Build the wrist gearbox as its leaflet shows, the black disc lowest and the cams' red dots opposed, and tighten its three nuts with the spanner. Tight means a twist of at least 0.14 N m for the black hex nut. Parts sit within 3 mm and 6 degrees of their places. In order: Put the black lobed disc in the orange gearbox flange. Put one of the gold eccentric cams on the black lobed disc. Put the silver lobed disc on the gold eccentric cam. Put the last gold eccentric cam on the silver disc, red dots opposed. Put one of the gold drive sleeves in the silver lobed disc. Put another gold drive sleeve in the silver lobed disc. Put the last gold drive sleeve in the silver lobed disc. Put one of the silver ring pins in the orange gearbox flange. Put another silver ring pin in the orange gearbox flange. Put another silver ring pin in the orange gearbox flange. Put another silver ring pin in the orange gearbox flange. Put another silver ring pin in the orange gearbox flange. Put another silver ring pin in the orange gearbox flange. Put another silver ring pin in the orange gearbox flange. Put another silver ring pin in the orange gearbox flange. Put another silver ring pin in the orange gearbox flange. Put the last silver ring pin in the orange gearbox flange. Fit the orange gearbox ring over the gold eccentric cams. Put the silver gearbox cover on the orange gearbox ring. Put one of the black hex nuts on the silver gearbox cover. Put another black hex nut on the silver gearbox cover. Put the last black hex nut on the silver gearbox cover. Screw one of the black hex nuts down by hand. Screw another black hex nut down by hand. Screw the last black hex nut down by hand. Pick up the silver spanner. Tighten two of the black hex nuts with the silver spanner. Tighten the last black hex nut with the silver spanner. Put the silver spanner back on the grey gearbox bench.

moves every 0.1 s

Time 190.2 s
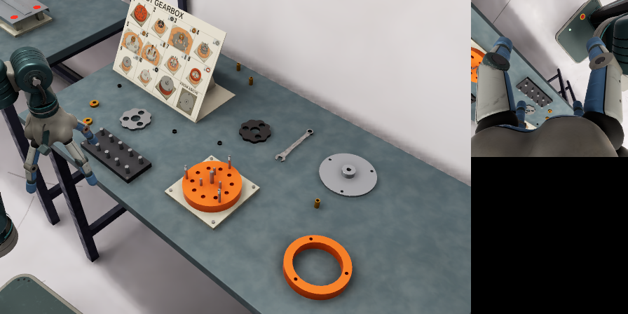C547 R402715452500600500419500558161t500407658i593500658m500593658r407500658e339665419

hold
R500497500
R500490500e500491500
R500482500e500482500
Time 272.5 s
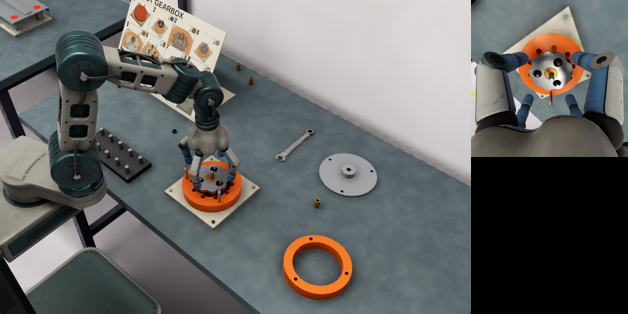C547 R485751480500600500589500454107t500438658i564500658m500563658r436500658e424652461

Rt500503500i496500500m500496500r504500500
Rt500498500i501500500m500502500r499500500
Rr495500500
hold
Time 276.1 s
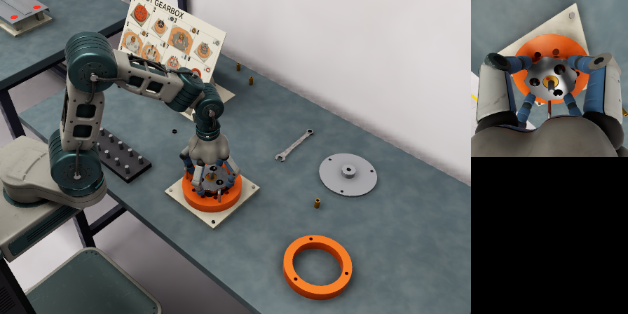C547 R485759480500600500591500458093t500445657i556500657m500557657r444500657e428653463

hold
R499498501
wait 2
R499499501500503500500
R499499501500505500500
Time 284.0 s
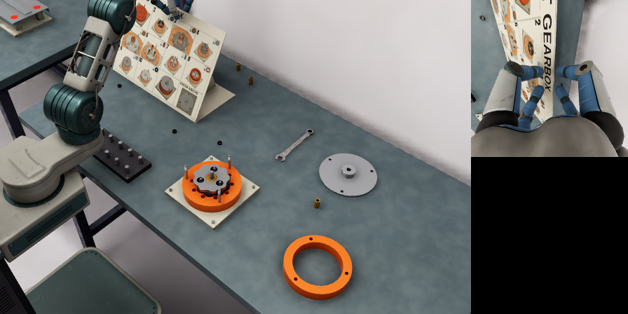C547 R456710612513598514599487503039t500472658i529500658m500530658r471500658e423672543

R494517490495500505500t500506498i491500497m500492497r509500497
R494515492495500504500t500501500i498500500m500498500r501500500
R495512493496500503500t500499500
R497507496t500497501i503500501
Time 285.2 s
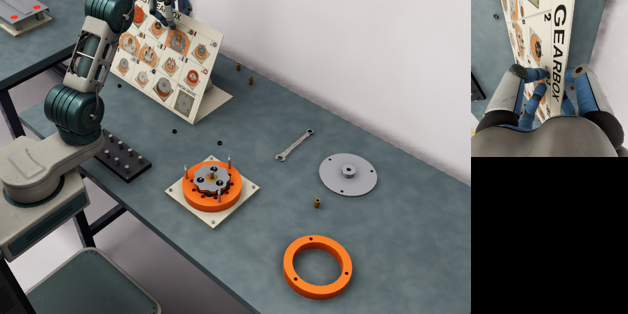C547 R453717608506600506600494504026t500479658i522500658m500523658r479500658e422670541

Rt500514492i477500487m500475487r522500487
Rt500515492i478500488r524500487
Rr523500487
hold
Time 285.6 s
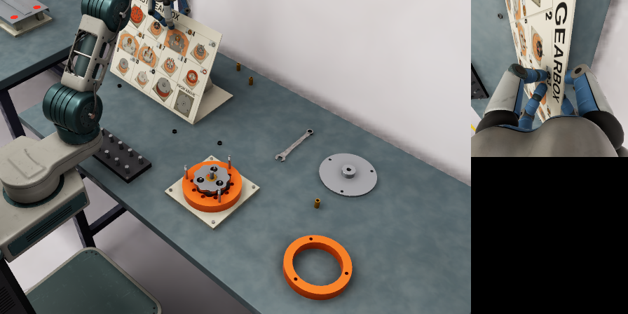C547 R452717606505600505600495504016t500481655i516500654m500516654r481500656e420668541

hold
Rt500512494r521500489
hold
hold
R501497503
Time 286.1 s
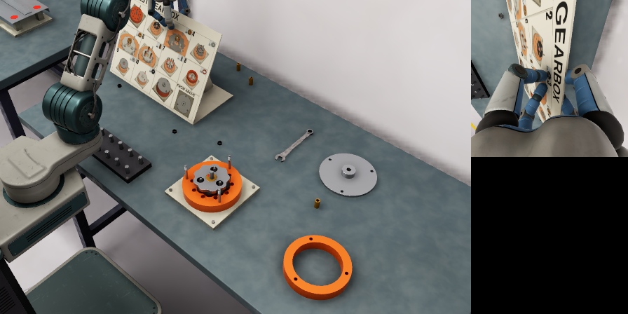C547 R452717606504600504600496504015t500482655i516500654m500516654r481500656e420668541

R497493498
R493490494
R490488491
R488486488
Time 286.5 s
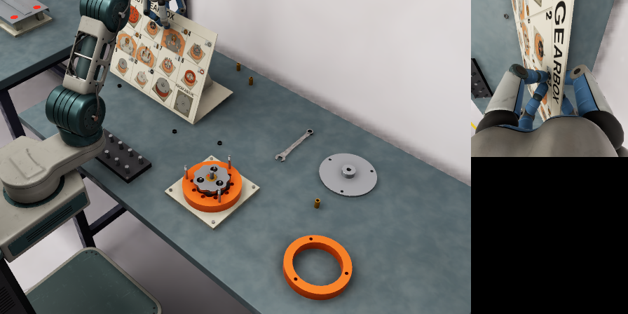C547 R448714603505600505600495504012t500484654i514500653m500514653r484500655e421666536

R487486485t500509496r517500491
R485486484
R484486483r514500492
R487483485t500506497
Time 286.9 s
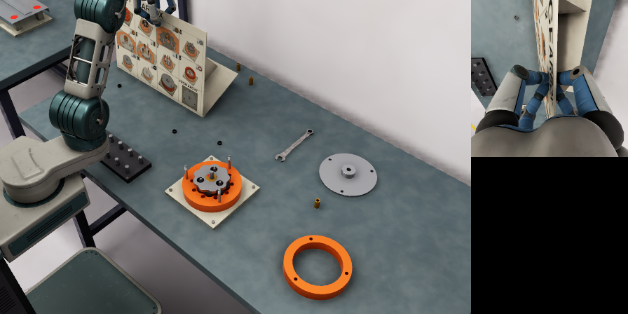C547 R442709596506600506600493504007t500487653i512500653m500512653r488500654e419661528

R491480489
R494482494
R496486498
R500491499
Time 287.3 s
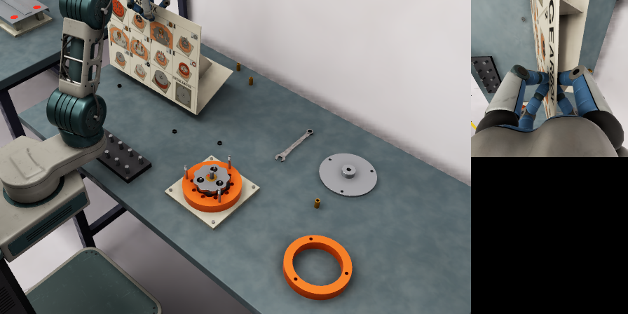C547 R439702593506600507600494504007t500487653i512500653m500512653r488500654e413656524

Rm501487492
Rm501487492
Ri488501493m501487492r512501493
Ri488501493m501487492r512501493
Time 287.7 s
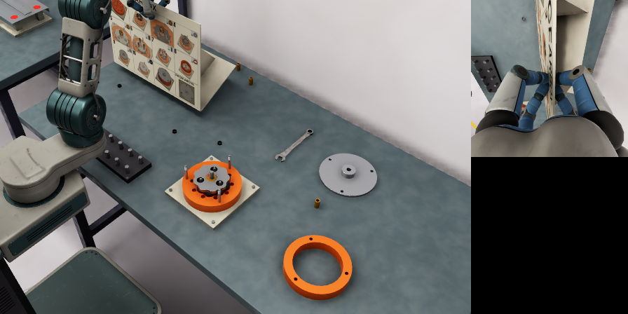C547 R439702593506600506600494504006t500487653i512500653m500512653r488500654e413656524

R500499500500499500500i488501493m501487492r512501493
R501499500500497500500i488501493m501487492r512501493
R501499499499493500500i488501493m501487492r512501493
R503499498499488500500i488501493m501487492r512501493
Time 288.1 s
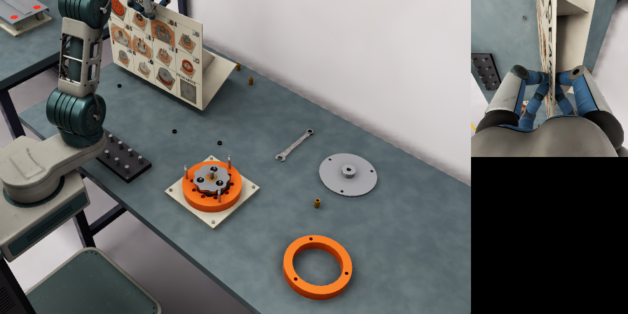C547 R440702593506600506600494507006t500487653i512500653m500512653r488500654e412656525

R504499498498483500500i488501493m501487492r512501493
R506498498498478500500i488501493m502487492r512501493
R507498498497474500500i488501492m502487492r512501493
R507499497497471500500i488501492m502487492r512501493
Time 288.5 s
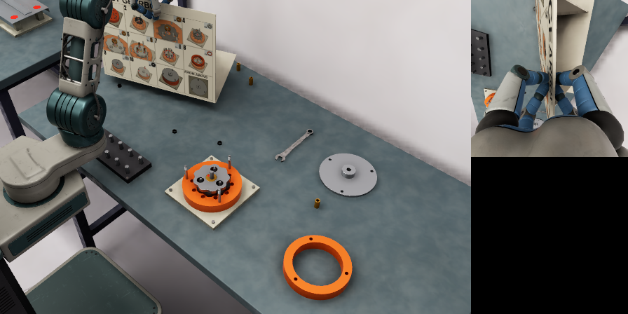C547 R442701592504600504592495539006t500487653i512500653m500512653r488500654e413657526

R508499496497469500500i488501492m502487492r512501493
R508499496497468501500i488501493m502487492r512501493
R508499496497468501500i488501493m502487492r512501493
R508500497498468500500i488501493m502487492r512501493
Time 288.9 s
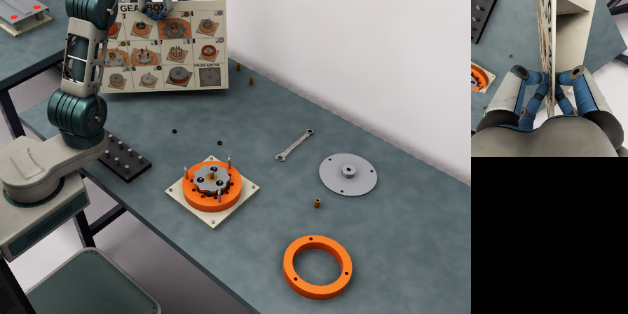C547 R445701591501600501565499576006t500487653i512500652m500512653r488500654e416659528

R508500496498468499500i488501492m502487492r512501493
R507499496498468498500i488501492m502487492r512502493
R507499496498469498500i488502492m502487492r512502493
R507499496497469498500i488502493m502487492r512502493
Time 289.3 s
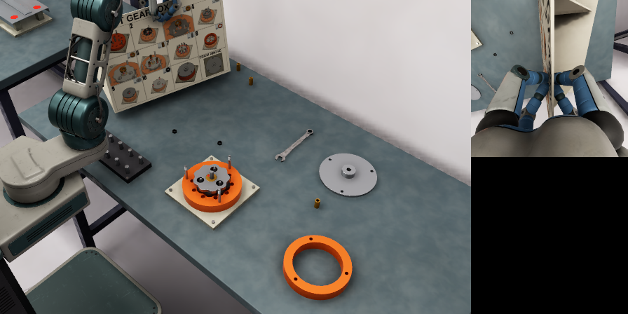C547 R448702589503600499523500597006t500487653i511500652m500512653r488500654e418660528

R507499496497470498500i488502493m503487492r512502493
R506499497497473498500i488502493m503487492r512502493
R505500497498477499500i488502493m503487492r512502493
R505501497498481500500i488502493m503487492r512502494
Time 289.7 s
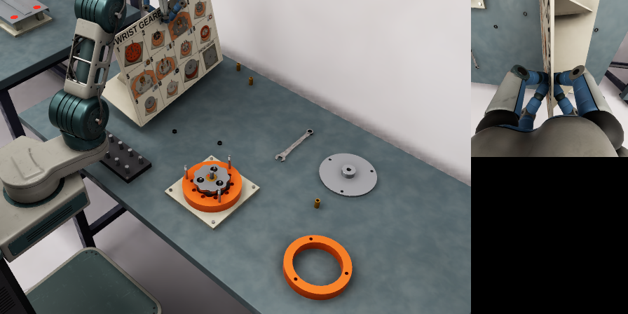C547 R451702588507600497483504598006t500487653i511500652m500512653r488500654e420661528

R503505498498487500500i488502493m503487492r511502494
R501511499499493499500i488502493m503486492r511502494
R498515500500497499500i488502492m503486491r511502493
R495514502499499499500i488502492m503486491r511502493
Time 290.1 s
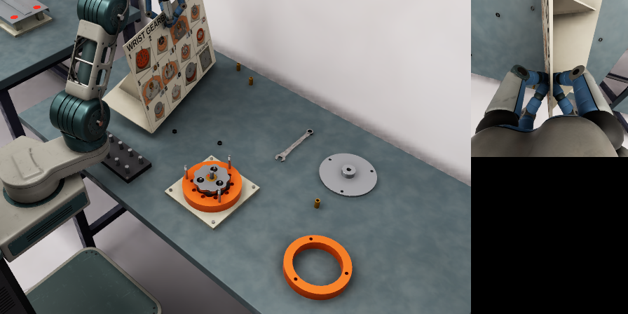C547 R452706587509600496470506595006t500487653i511500652m500512653r488500654e422662527

R491511505499500498500i488502492m503486491r511502493
R487508507499500498500i488502493m503487492r511502494
R486506506499500498500t501505498i488502493m503487492r511502494
R485506507498500497500t501505498i488502493m503486492r511502494
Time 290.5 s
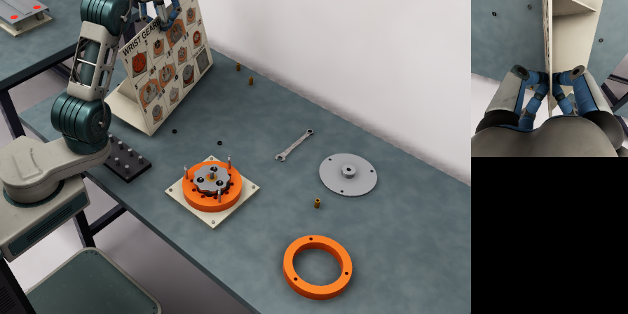C547 R447710590512599494470509595006t500487653i511500652m500512652r488500654e423665529

R485506507t501505497i487502492m503486491r511502493
R486506507499500499500t501505497i487502492m503486491r511502493
R487507506499500499500t501505497i487502492m503486491r511502493
R487508506t501505498i487502493m503486492r511502494
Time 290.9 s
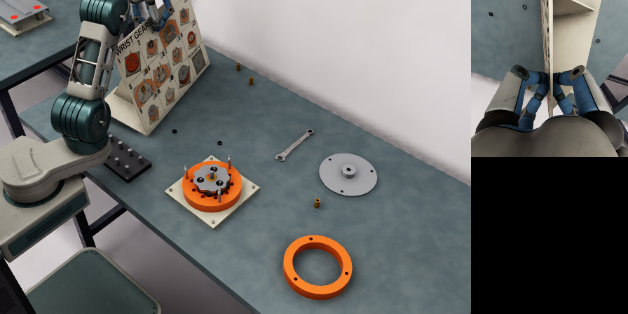C547 R441712593515599493470512595006t500487653i511500652m500511652r488500653e421667533

R487509506t501505498i487502492m503486492r511502494
R488509506t501505498i487502493m503486492r510502495
R490510506t501505497i487502492m503486491r510502494
R491508506t501505497i487502492m503486491r511502494
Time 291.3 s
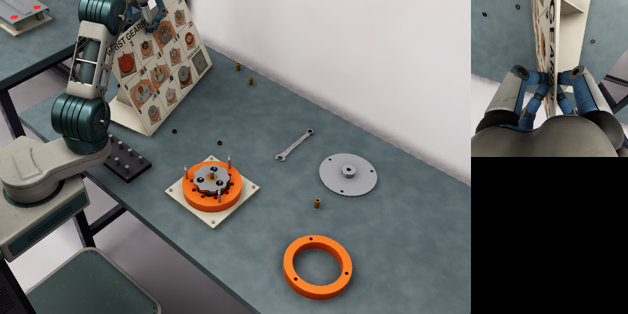C547 R436715595516598492470512595006t500487653i512500653m500512653r487500654e419669536

R493505504t501505497i486502491m504485491r511502494
R497503501t501505498i486502491m504485491r511502494
Rt501505498i486502491m504485491r510502495
Rt501505498i486502491m504485491r510502495
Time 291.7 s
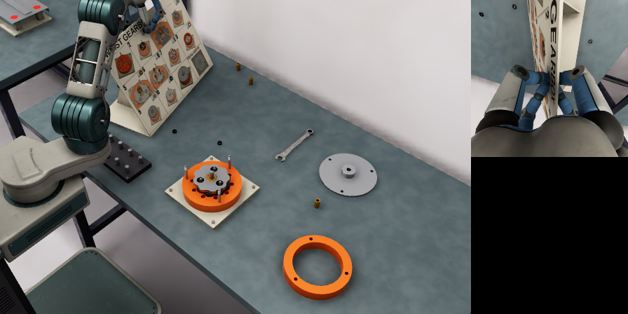C547 R434716596516598492470513595007t500487653i512500653m500512653r487500654e418669537

R500501500t501505498i486502491m504485490r510502495
R500499500500500500500t501505498i486502491m504485490r510503495
Rt501505498i485502491m504484490r510503495
Rt501505498i485502491m504484490r510503495
Rt501505498i485502491m504484490r510503495
R500499500500500500500t501505498i485502491m504484490r510503495
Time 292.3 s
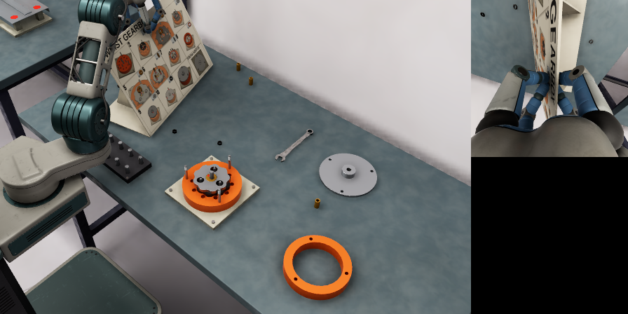C547 R434716596517598492470513595007t500487654i512500653m500512653r487500654e418670537

Rt501505498i485503490m504484490r510503495
Rt501505497i485503490m504484490r510503495
Rt501504497i485503490m504484490r510503495
Rt501504497i486503490m503485490r509503495
R500501500t500502499i493501496m502493496r504501498
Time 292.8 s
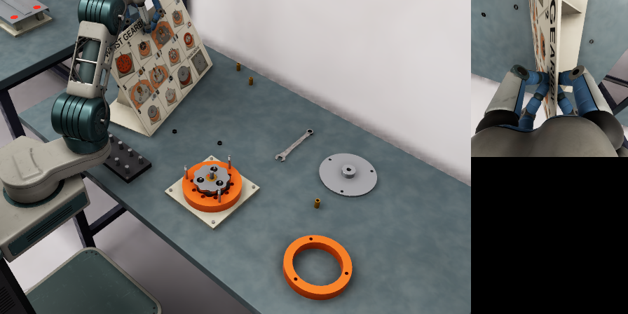C547 R434716596517598491471513595007t500487653i512500653m500512653r487500654e418670537

Rt500500501i501500500m500501500r499500500
Rt500498501i503500500m500503500r498500500
Rt500496500i504500500m500504500r496500500
Rt500485502i514500502m500514502r485500502
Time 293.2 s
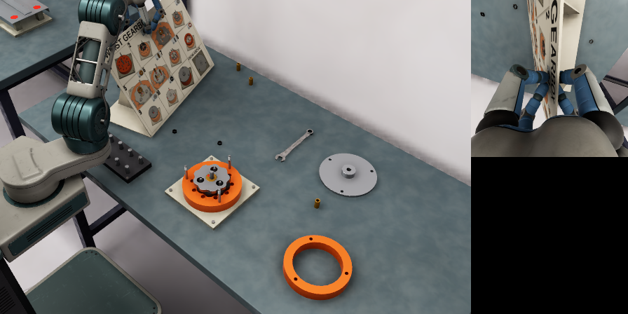C547 R434716596517598491470513595014t500484654i516500653m500516654r484500654e418670537

R500499499t500480503i520500503m500520503r479500503
Rt500485503i522500503m500522503r484500503
Ri513500502m500512502
Ri503500501m500503501
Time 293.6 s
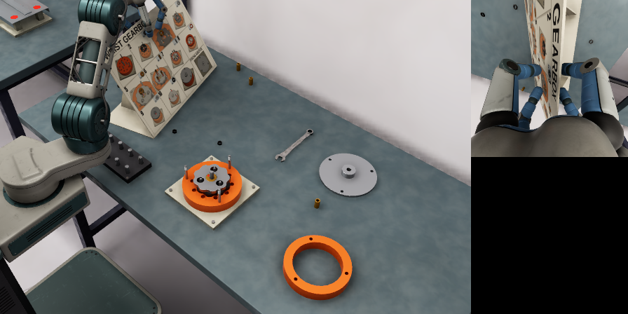C547 R434716596517598492470513595052t500466657i537500657m500537657r467500657e418670537

Rt500497501i501500501m500501501r496500501
R497495502501500501500t500489500i508500500m500508500r489500500
R493488504i508500500
R489480505i507500500r492500500
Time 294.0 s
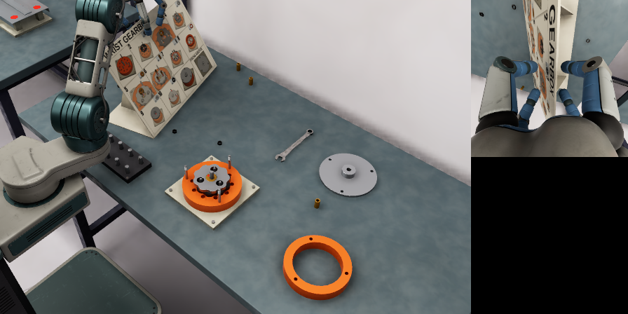C547 R432713597516598492470512595067t500457657i543500657m500543657r458500657e417668537

R486474507m500503500
R489472506
R494474502500500500500
R507482495501500501500
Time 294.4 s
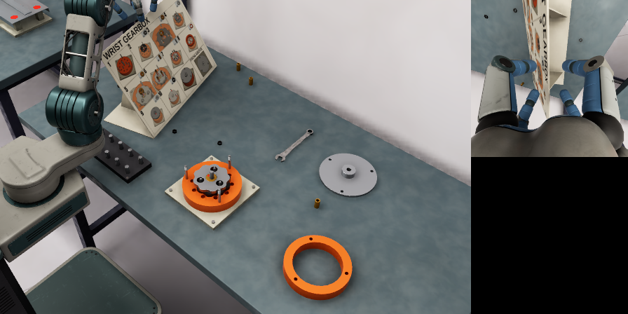C547 R428703599515599492470512595070t500455657i544500657m500544657r456500658e410665539

R522490487502500502500
R536497478502500504500
R545499473502500505500
R548500471502500505500
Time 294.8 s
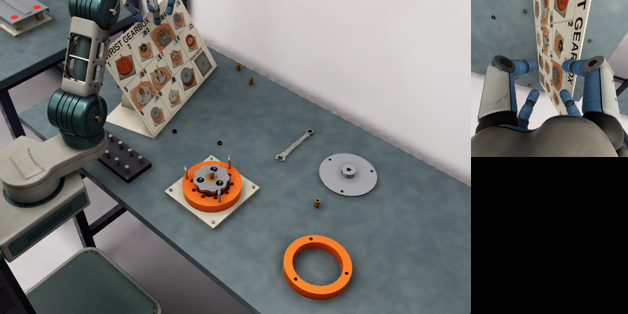C547 R444701589509600495470507595070t500455657i544500657m500544657r456500658e416661531

R549500470503500505500
R548499471503500504500
R546499472503500504500
R537499478502500503500
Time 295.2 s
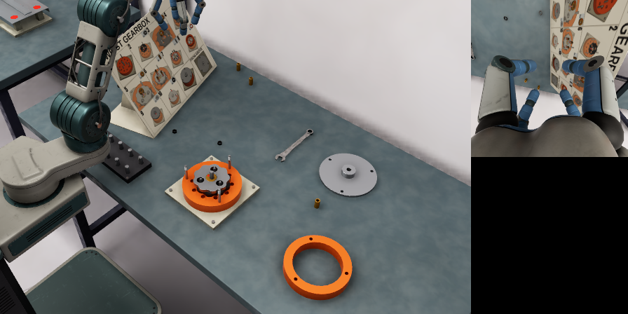C547 R464700577501600500470501595070t500455657i544500657m500544657r456500658e424660522

R527500484501500502500
R515500491
hold
hold
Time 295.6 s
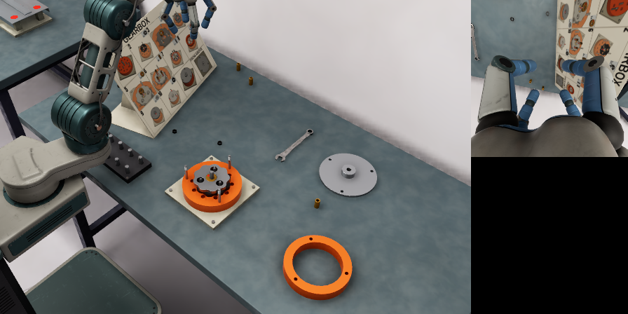C547 R469701574500600500470500595070t500455657i544500657m500544657r456500658e427661521

hold
hold
hold
hold
Re495498504
